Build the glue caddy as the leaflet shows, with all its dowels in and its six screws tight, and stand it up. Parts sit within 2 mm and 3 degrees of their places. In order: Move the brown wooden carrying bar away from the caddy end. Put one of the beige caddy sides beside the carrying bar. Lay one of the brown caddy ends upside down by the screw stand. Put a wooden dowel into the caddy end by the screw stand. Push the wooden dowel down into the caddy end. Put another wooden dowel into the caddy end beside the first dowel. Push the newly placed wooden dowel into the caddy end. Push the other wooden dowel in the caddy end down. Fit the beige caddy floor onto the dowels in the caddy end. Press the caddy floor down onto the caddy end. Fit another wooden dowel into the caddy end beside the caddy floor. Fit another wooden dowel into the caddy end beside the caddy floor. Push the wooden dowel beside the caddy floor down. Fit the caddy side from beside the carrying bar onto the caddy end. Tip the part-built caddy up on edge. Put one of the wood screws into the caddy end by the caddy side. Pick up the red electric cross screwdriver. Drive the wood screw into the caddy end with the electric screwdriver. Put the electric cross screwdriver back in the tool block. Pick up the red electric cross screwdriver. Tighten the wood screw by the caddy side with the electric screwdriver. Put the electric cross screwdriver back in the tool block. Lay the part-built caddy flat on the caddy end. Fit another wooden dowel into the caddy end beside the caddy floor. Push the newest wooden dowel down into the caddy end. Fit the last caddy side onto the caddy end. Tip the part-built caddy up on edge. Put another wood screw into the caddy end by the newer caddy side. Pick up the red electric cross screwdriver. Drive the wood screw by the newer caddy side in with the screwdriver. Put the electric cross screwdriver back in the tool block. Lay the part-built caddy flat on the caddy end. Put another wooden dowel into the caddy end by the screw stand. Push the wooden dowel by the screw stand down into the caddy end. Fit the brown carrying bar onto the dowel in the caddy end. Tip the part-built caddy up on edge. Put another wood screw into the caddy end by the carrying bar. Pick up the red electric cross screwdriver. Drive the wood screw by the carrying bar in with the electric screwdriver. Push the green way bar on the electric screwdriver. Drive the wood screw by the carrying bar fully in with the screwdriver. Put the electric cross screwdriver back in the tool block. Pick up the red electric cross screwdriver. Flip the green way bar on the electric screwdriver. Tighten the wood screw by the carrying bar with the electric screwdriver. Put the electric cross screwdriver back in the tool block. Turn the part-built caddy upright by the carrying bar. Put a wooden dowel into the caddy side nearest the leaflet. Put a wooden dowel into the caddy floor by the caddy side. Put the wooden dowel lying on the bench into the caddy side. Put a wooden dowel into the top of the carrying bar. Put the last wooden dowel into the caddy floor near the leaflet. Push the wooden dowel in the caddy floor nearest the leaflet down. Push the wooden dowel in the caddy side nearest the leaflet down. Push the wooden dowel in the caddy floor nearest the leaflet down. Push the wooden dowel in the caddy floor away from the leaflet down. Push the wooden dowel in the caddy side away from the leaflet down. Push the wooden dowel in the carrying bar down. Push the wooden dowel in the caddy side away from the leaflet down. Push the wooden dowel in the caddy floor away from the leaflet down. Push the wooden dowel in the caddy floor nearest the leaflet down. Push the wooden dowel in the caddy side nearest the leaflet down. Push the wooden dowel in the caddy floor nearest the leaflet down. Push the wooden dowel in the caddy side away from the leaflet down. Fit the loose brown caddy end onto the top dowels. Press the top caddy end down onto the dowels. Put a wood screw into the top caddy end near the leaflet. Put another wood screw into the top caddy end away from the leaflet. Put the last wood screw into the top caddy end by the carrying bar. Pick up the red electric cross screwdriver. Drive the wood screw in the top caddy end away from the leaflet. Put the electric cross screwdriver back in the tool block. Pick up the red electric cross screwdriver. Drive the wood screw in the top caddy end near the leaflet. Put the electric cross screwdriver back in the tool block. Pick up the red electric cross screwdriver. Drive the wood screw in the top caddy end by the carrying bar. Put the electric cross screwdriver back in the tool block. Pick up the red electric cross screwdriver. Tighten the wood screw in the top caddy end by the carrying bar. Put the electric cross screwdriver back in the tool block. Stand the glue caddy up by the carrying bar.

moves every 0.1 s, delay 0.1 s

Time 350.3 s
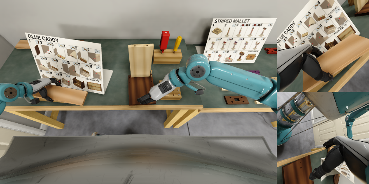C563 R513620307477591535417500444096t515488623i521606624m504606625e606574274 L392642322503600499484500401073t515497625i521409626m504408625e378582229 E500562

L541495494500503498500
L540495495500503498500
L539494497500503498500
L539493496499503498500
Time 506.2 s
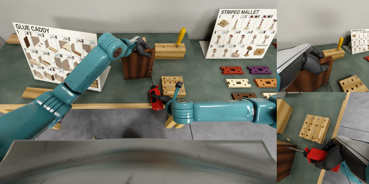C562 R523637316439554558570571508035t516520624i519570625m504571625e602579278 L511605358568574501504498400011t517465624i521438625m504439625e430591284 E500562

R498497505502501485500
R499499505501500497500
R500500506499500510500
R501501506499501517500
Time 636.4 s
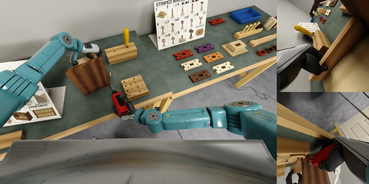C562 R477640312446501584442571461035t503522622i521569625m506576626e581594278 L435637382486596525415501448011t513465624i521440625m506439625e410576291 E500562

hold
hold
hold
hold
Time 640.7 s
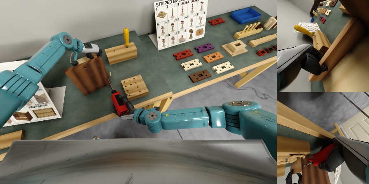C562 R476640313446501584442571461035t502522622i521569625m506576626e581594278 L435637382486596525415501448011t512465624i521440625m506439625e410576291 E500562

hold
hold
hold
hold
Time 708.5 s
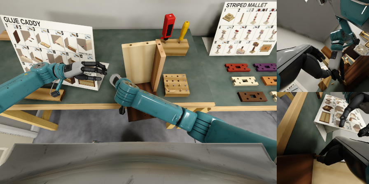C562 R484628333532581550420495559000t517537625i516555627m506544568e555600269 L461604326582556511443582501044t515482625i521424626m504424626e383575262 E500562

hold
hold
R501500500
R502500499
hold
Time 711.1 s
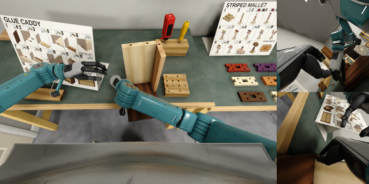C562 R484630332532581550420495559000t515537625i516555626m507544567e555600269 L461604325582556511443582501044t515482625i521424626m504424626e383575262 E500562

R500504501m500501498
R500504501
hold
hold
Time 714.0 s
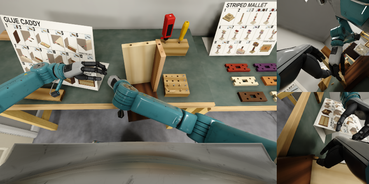C562 R483624328531580552418495557008t515530624i515563626m507544574e555601268 L461604325582556511443582501044t515482625i521424626m504424626e383575262 E500562

R512496490505486499500
R513497490505486499500
R514497490506486498500
R515497490506486498500
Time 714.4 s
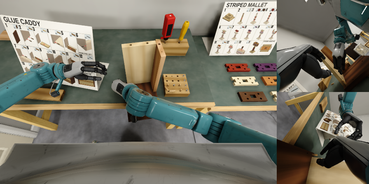C562 R488622323519574565407493536008t515530624i515563626m507544574e570600268 L461603325582556511443582501044t515482625i521424626m504424626e383575262 E500562

R515497491505486499500
R515497491505485499500
R515497491506485498500
R515498491506486498500
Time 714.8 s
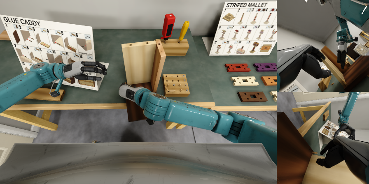C562 R493620320507569572402492517008t515530624i515563626m507544574e582597268 L461603325582556511443582501044t515482625i521424626m504424626e383575262 E500562

R515498491505486499500
R515497492505486499500
R514496493506486499500
R513496493506486499500
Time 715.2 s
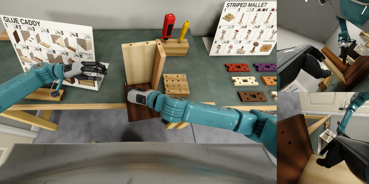C562 R500618316491561579400494492008t515530624i515563626m507544574e598589268 L461603325582556511443582501044t515482625i521424626m504424626e383575262 E500562

R514497492506486498500
R514497492505486498500
R512498493504488499500
R510499495504490499500
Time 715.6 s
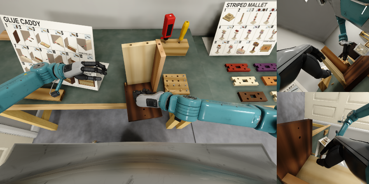C562 R505617312476555580404498472008t515530624i515563626m507544574e609581268 L461603325582556511443582501044t515482625i521424626m504424626e383575262 E500562

R507500497503493499500
R505500498501496500500
R503500499500498500500
hold
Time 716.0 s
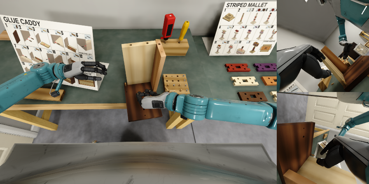C562 R507617311471553579406499466008t515530624i515563626m507544574e612577267 L461603325582556511443582501044t515482625i521424626m504424626e383575262 E500562

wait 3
Li500499500
Lt515494500i500490500m500496501
Lt541472492i502468495m500482502
Lt552451477i504447483m500447494
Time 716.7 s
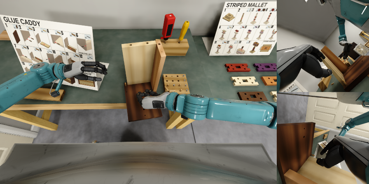C562 R507617311470553579406500465008t515530624i515563626m507544574e612577268 L461603325582556511443582501046t533475624i522411625m504417627e383575262 E500562

Lt536437461i505450476m501441485
Lt504439456i503470481m501453480
Lt486459470i501488490
Lt491484488i501494494m500489491
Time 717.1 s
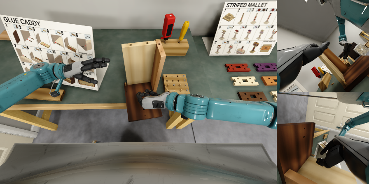C562 R507617311470553579406500465008t515530624i515563626m507544574e612577268 L461603325582556511443582501030t566403578i526362603m504355610e383575262 E500562

Lt499501501i497507506m500501501
Lt497515510i491536523m499543518
Lt486527513i491571527m500589503
Lt474538507i496578514m502593464
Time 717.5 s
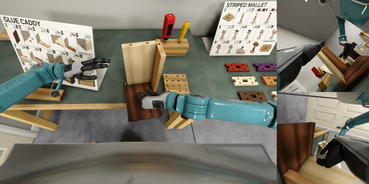C562 R507617311470553579406500465008t515530624i515563626m507544574e612577268 L461603325582556511443582501012t559408584i520382618m504380623e383575262 E500562

Lt467540495i499553502m503556451
Lt476528492i500523497m502517468
Li499504499
Lt494506498i500504499m500500495
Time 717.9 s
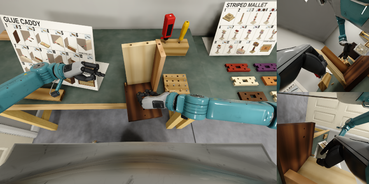C562 R507617311470553579406500465008t515530624i515563626m507544574e612577268 L461603325582556511443582501000t525452582i516446626m506457578e383575262 E500562

L500500500500499500500t498502499i501506498m500500496
L502501500499497501500t498502499i500503499
L504503499497495503500t498502499i500502500
L507506499495492504500i500501500
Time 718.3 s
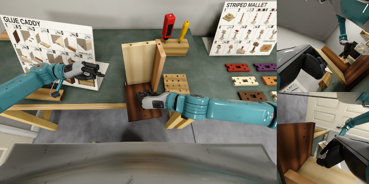C562 R507617311470553579406500465008t515530624i515563626m507544574e612577268 L462604326581557513442582499000t522455581i517451625m506457575e383575261 E500562

L510508499494489505500
L511509499493488506500
L511509499493488506500
L510509500493488506500
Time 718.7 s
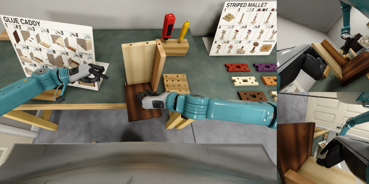C562 R507617311470553579406500465008t515530624i515563626m507544574e612577268 L466608325572566520437575479000t521456580i517452625m506457574e380573257 E500562

L510509500493488506500
L510509500493488506500
L510508500493488506500
L511508500493488506500
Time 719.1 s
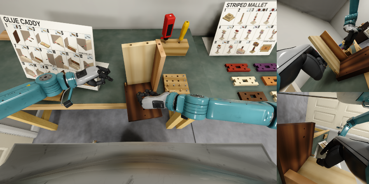C562 R507617311470553579406500465008t515530624i515563626m507544574e612577268 L470612326562575524436566460000t521456580i517452625m506457574e378571257 E500562

L511508500493488506500
L511508500493488506500
L511508501493488506500
L511508502493488506500
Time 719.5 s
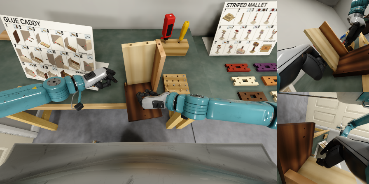C562 R507617311470553579406500465008t515530624i515563626m507544574e612577268 L475616326550582526439555443000t521456580i517452625m506457574e378566264 E500562

L511508503493489506500
L513511507494490506500
L514513512495491506500e518500527
L513511512496493504500e518501523
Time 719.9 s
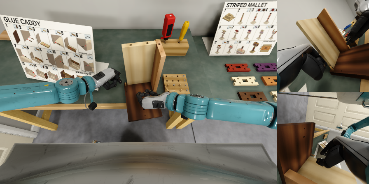C562 R507617311470553579406500465008t515530624i515563626m507544574e612577268 L479620328541588525444546430000t521456580i517452625m506457574e382564272 E500562

L511509510497495503500
L508507507498496502500
L506505504498497501500
L503503501499499501500
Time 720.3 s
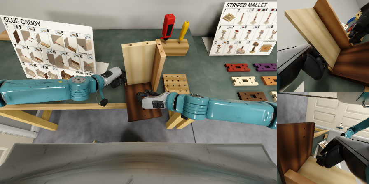C562 R507617311470553579406500465008t515530624i515563626m507544574e612577268 L483624332535590524448540425000t521456580i517452625m506457574e388565280 E500562

hold
L500500500
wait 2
L500501501
L499504501
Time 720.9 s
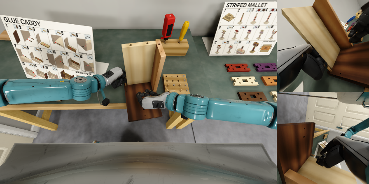C562 R507617311470553579406500465008t515530624i515563626m507544574e612577268 L484625332534591524448539424000t521456580i517452625m506457574e390565281 E500562

L499505500
L499506500
L500506500
L500506500
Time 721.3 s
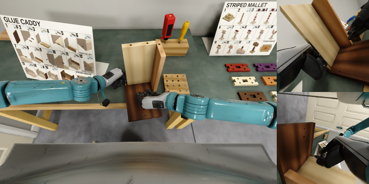C562 R507617311470553579406500465008t515530624i515563626m507544574e612577268 L483627332534591524448539424000t521456580i517452625m506457574e390566280 E500562

L499507499
L499509499
L499510499
L499511499
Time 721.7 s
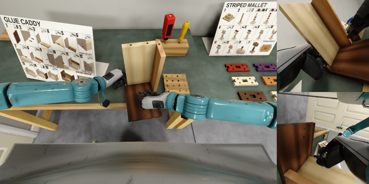C562 R507617311470553579406500465008t515530624i515563626m507544574e612577268 L483628332535590524448540424000t521456580i517452625m506457574e390568280 E500562

L499512499
L498513499
hold
L498512499
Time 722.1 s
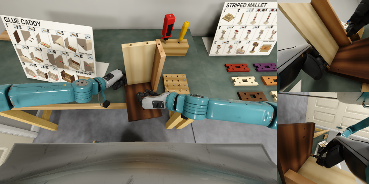C561 R507618312470553579406500465008t515530624i515563626m507544574e612577269 L483630333535590525449541425000t521456580i517451625m506457574e390569280 E500562

hold
L499511499i500502499
hold
L499512499
L499513499
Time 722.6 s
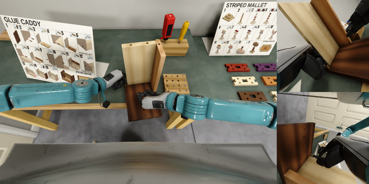C562 R507617311470553579406500465008t515530624i515563626m507544574e612577268 L483629332535590525448541425000t521456580i517451625m506457574e390569279 E500562

L498515498i501504499
L498515498
L498515498i501505498
L499515498i500503499
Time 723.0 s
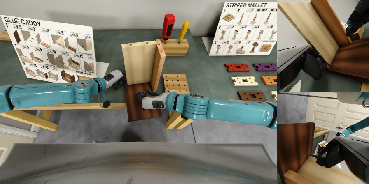C561 R507618312470553579406500465008t515530624i515563626m507544574e612578269 L483630333535590525449541425000t521456580i517451625m506457574e391570279 E500562

hold
Li500504499
Li500503499
L499511498
L499507499
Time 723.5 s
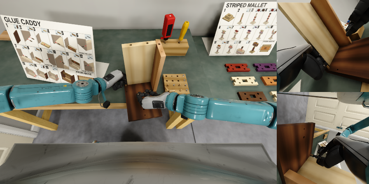C562 R507617312470553579406500465008t515530624i515563626m507544574e612577268 L483630333536590525448541425000t521456580i517452625m506457574e390570279 E500562

L500502500
L501498501i501504499
L500493501
L499489499i500502499
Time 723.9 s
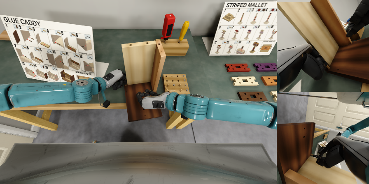C562 R507617311470553579406500465008t515530624i515563626m507544574e612577268 L483629332534591524448540424000t521456580i517453624m506457574e390568279 E500562

L493487496i499499500
L487488492i499497501e487487494
L482482489i500498501e482482490
L482477488500499500500e481480488
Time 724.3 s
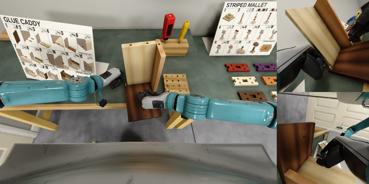C562 R507617311470553579406500465008t515530624i515563626m507544574e612577268 L480624330534591524448539424000t521456580i517454624m506457574e387564278 E500562

L488484492i500499500
L496495497
Li500499500
hold
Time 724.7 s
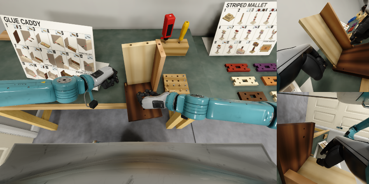C562 R507617311470553579406500465008t515530624i515563626m507544574e612577268 L475617327534591524449540424000t521456580i518454624m506457574e381559275 E500562

L499498500i500498501
L494484500499498502500i499498501
R499499500 L490470500498495503500
R498493501498501501500 L491461502498493504500
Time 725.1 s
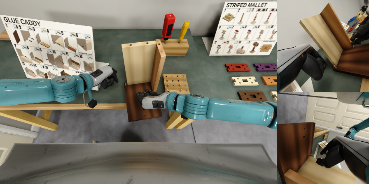C562 R507617311470553579406500465008t515530624i515563626m507544574e612577268 L474615327533591524449539423000t521456580i518453624m506457574e381556275 E500562

R496485503496503502500 L493459504498493504500
R494476506494505503500 L493459505497494504500e498471506
R491469507491506504500 L492460506497494505500e499470506
R491466507490506504500 L492460506497494505500e500472505
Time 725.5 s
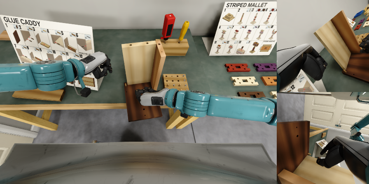C562 R505609313473558577405494471008t515530624i515563626m507544574e610574272 L470595329524594524456532416000t521456580i517452624m506457574e378542277 E500562

R491466506490506504500 L492460505498494504500e500474503
R491467506490506504500e491488520 L491461505498493504500
R491467506491506504500e490487520 L489462505497492505500
R494467506491506504500e491487517 L487464505496491506500
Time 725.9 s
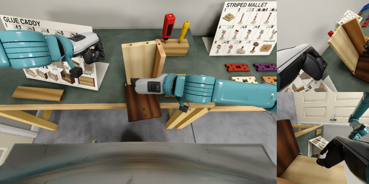C562 R501595315475567570403484481008t515530624i515563626m507544574e607569281 L466578331516596523463527411000t521456580i517452624m506457574e378531278 E500562

R496467505491506504500e493486516 L484466505496489507500
R498466504491506504500 L482466506496489507500
R499465503492506504500 L480466506496489507500
R500465503492506504500 L476469505496489508500
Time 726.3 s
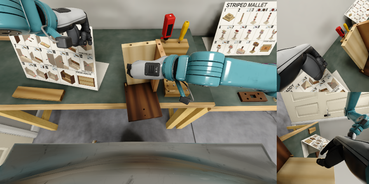C562 R500581317477575562403477492008t515530624i515563626m507544574e604562287 L458563333503598518475518405000t521456580i517452624m506457574e380521278 E500562

R500465503491506504500 L474473505496489508500
R500464505491506504500 L470480506496489507500
R501465507492506503500 L467487507496489507500
R503470512491506504500 L464493506496489507500
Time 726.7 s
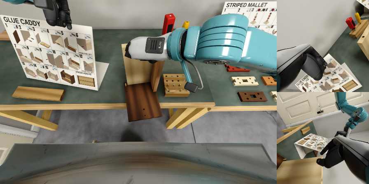C562 R500565318478581555404471504008t515530624i515563626m507544574e602554293 L445553335490599512489511401000t521456580i517452624m506457574e380517276 E500562

R506474516489507505500 L461496505496489507500e495497491
R509478520489507505500 L459497505496489507500e494498490
R511480522489508505500 L459496506497489507500e495500492
R513482523488508505500 L465498505497491507500e496501494
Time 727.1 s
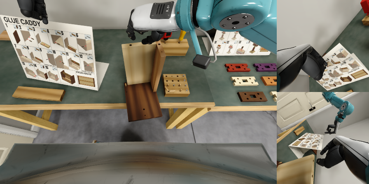C562 R503555325477587544408466519008t515530624i515563626m507544574e602548294 L428551337479598503505504400000t521456580i517452624m506457574e377516272 E500562

R513484522488508505500 L473499504497493505500e498500496
R511486519490507505500 L482499503498495504500
R508488515492505504500 L488499502499497503500
R506492510495504502500
